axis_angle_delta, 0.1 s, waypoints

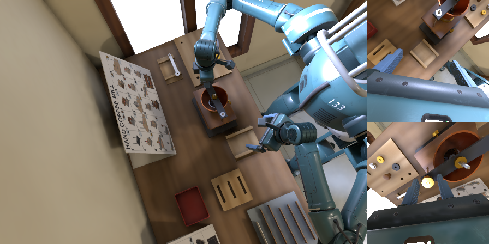R 394 -257 197, 0 1 -100, 33 94 1, 41. L 317 17 238, 28 -41 -87, -82 -58 0, 110. Base. Camera 576 215 1241, -3 -31 -95, -93 37 -9

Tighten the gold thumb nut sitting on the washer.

right position: 0.0 0.0 0.0; rotation: 0.01 -0.01 1.00 28.6
left position: 0.0 -0.1 0.0; rotation: 0.71 0.60 0.38 0.6
base: 0.0 0.0 0.0
